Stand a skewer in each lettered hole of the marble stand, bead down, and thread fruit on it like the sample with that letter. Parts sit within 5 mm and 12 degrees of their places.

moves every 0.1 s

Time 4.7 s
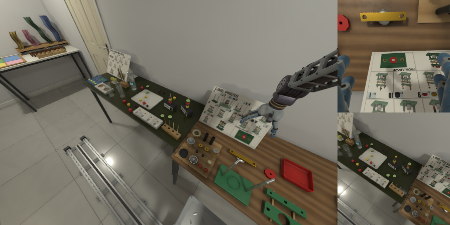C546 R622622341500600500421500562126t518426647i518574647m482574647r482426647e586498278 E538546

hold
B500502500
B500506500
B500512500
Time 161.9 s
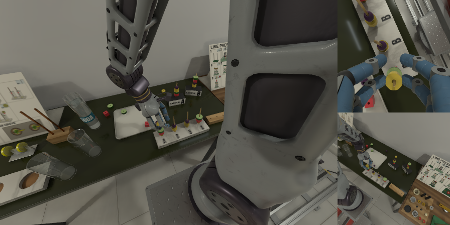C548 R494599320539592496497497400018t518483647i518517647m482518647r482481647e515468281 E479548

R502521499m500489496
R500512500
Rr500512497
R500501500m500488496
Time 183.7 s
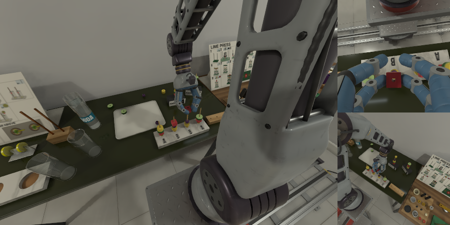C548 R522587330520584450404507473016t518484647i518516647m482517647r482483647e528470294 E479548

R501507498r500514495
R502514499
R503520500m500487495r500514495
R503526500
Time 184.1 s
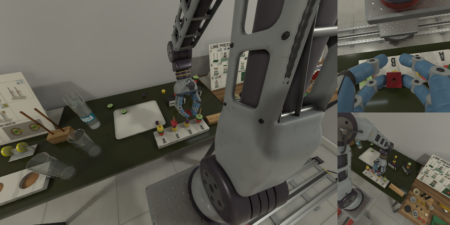C548 R523594330520584450404507473016t518484647i518516647m482517647r482483647e527472298 E479548

R502529500
R501522500r500514494
R501513500
R501506500m500486495r500515494
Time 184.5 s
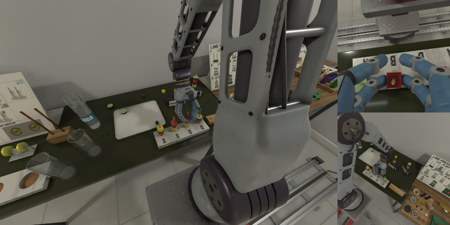C548 R523602330520584450404507473016t518484647i518516647m482517647r482483646e526475305 E479548

hold
hold
Rt500496500i500504500m500489496r500511495
Rt500493500i500507500m500494496r500506496
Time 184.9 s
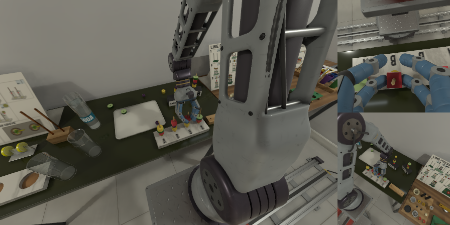C548 R524602330520584450404507473020t518482647i518518647m482517647r482483646e526475305 E479548

Rt500490500i500510500m500498497r500501497
Rm500500497r500500497
Rm500501498r500499498
Rm500502499r500498499
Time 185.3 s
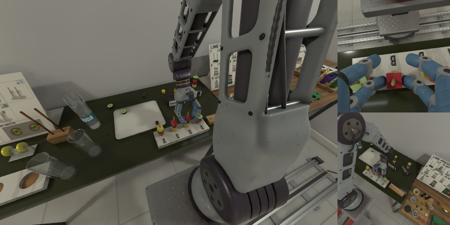C548 R524602330520584450404507473037t518473647i518526647m482519644r482481644e526475305 E479548

Rm500503501r500496501
Rm500505502r500495502
Rm500506502r500494503
hold
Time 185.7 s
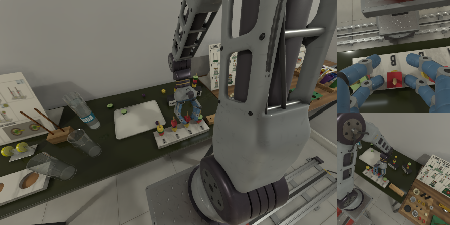C548 R524602330520584450404507473037t518473647i518527647m482524646r482476646e526475305 E479548

Rm500503501
hold
Rr500499500
R500496500502500502500
R501490499505500507500
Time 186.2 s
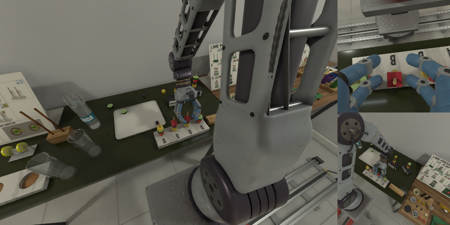C548 R524601330518586452404505473037t518473647i518527647m482526646r482474647e526474304 E479548

R502479499505500508500
R501467500
R499460502501501501500
R497460505500504501500
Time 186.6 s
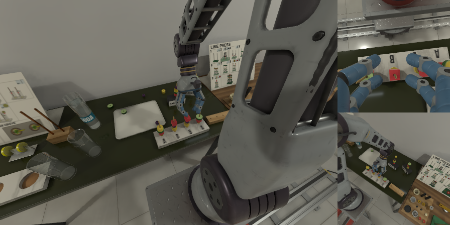C548 R524589330513589455404500473037t518473647i518527647m482526646r482474647e531469291 E479548

R495467512500508500500
R493475520501511500500
R490485528501514500500
R486495534501517500500
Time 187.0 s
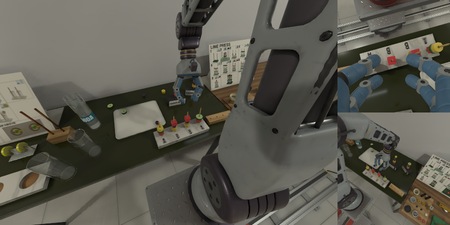C548 R519577340504589455400500492037t518473647i518527647m482526646r482474647e532468290 E479548

R484503537501518500500
R484505536502518500500
R484506536502518500500
R483507537502519500500
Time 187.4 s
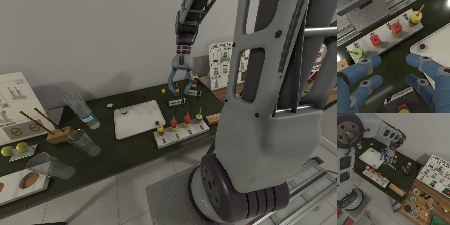C548 R513579354494590457401501516037t518473647i518527647m482526646r482474647e531473302 E479548

R482508538502519500500
R482507538502518500500
R482507538502518500500
R483508538502518500500
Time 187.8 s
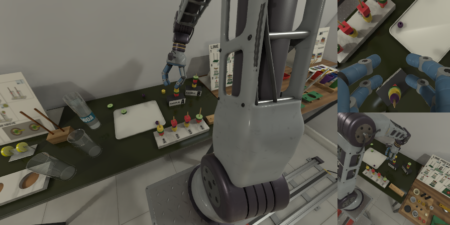C548 R504583373482591463411500545037t518473647i518527647m482526646r482474647e529478313 E479548

R483508538502518499500
R482508538503519499500
R481507538503519499500
R483507538502518500500
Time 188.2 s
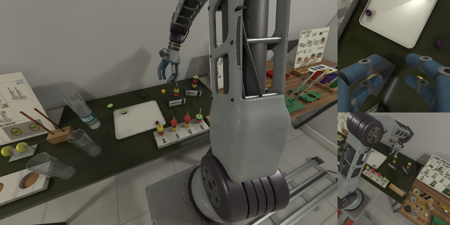C548 R496586390475593472427501568037t518473647i518527647m482526646r482474647e527485323 E479548

R484510538502518499500
R485513537502518499500
R487518533502518499500
R490525528501517499500
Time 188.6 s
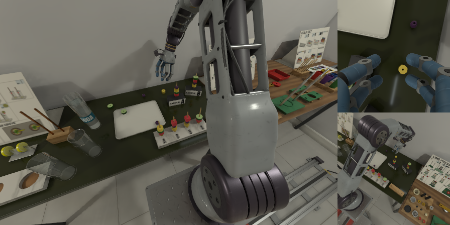C548 R490593405470594481447500585037t518473647i518527647m482526646r482474647e525493332 E479548

R492533520501514499500
R495540512501509499500
R497539505501505500500
R498536502
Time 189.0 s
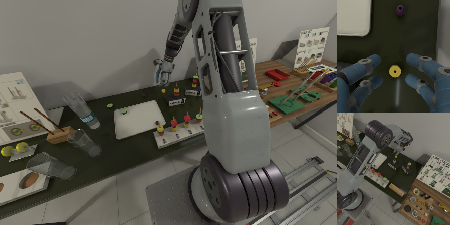C548 R488609410469594485458500591037t518473647i518527647m482526646r482474647e523500339 E479548

R499527500
R500518500
R501508500
R501504500
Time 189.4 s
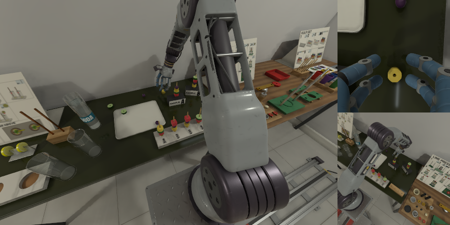C548 R488616410469594485458500591037t518473647i518527647m482526646r482474647e522504342 E479548

hold
hold
hold
R499503500500501500500
R499508500
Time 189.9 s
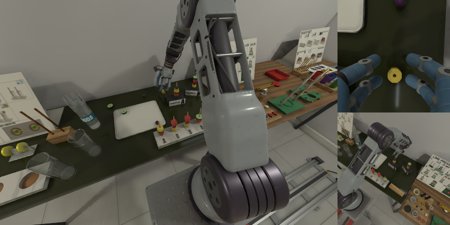C548 R488617410469594486458500591037t518473647i518527647m482526646r482474647e522504342 E479548

R499513499500501500500
R499515499
R499512500
R499508501
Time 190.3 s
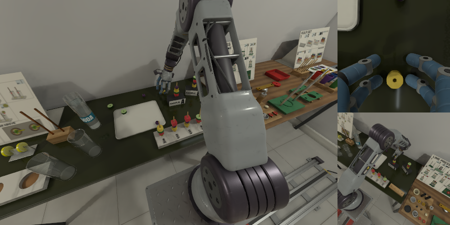C548 R487622410469594486459500591037t518473647i518527647m482526646r482474647e522507344 E479548

hold
R500502500
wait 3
Rt500504500i500496500m500497500r500503500
Rt500505500i500495500m500495500r500505500
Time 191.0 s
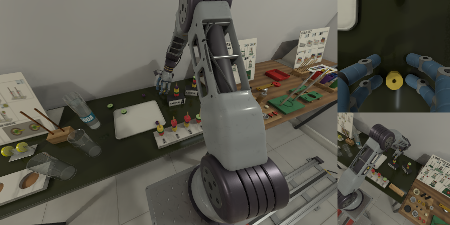C548 R487623410469594486459500591036t518474647i518526647m482526646r482474646e521507345 E479548

Rt500505500i500495500
Rt500505500i500495500m500495500r500505500
Rt500504500i500495500m500495500r500505500
Rt500501500i500499500m500498500r500502500
